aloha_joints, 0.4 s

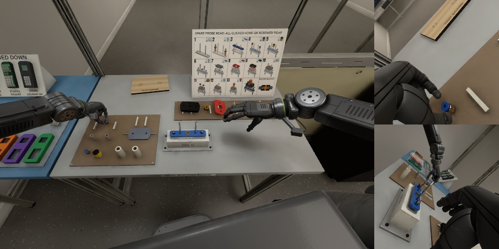R joints 109 95 -128 120 143 -38 -79, 389 -260 115, 16 39 -91, 36 83 42, 81, tips 13 -10 103, 18 89 104, 3 90 105, -11 90 102, -24 88 86. L joints 95 50 -121 91 66 -31 42, 598 240 33, 0 0 -100, -95 30 0, 14, tips 12 -21 105, 13 -58 105, 5 -36 63, -8 -34 56, -17 -33 50. Torso joints 740. Base. Head -13 53. Camera 125 -17 535, 58 -13 -80, -23 -97 0
[1.666, 0.866, -2.110, 1.596, 1.160, -0.540, 0.733, 0.17, 0.012, -0.021, 0.105, 0.013, -0.058, 0.105, 0.005, -0.036, 0.063, -0.008, -0.034, 0.056, -0.017, -0.033, 0.050, 1.909, 1.654, -2.232, 2.100, 2.493, -0.672, -1.375, 1.00, 0.013, -0.010, 0.103, 0.018, 0.089, 0.104, 0.003, 0.090, 0.105, -0.011, 0.090, 0.102, -0.024, 0.088, 0.086, 0.740, 0.000, 0.000, 0.000, -0.228, 0.931]

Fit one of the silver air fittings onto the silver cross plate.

[1.622, 0.852, -2.105, 1.572, 1.116, -0.515, 0.763, 0.17, 0.012, -0.021, 0.105, 0.013, -0.058, 0.105, 0.005, -0.037, 0.062, -0.008, -0.034, 0.055, -0.017, -0.033, 0.050, 1.909, 1.654, -2.232, 2.100, 2.493, -0.672, -1.376, 1.00, 0.013, -0.010, 0.103, 0.018, 0.089, 0.104, 0.003, 0.090, 0.105, -0.011, 0.090, 0.102, -0.024, 0.088, 0.086, 0.740, 0.000, 0.000, 0.000, -0.227, 0.930]
